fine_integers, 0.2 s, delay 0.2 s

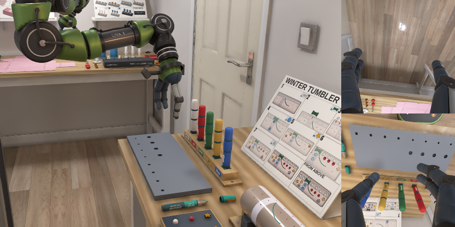R 437 -231 178, 0 2 -100, -12 99 2, 70, tips 0 -44 145, 12 43 147, -12 43 146. L 253 741 238, 0 0 -100, -100 0 0, 126, tips 0 75 145, 12 -74 147, -12 -74 147. Base. Camera 72 -1178 519, 34 88 -33, 93 -36 2
43726,-23136,17841,-1873,31315,253,7016,0,-4439,14513,1152,4281,14653,-1152,4293,14641,25314,74106,23808,22197,-22189,0,12610,0,7518,14543,1152,-7408,14653,-1152,-7408,14653,0,0,0

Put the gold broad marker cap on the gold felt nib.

40439,-21785,17724,-643,31371,-39,12320,0,-7204,14638,1151,7290,14684,-1152,7238,14673,25338,74104,23808,22196,-22189,0,12610,0,7519,14542,1151,-7410,14652,-1151,-7410,14652,19,6,-1
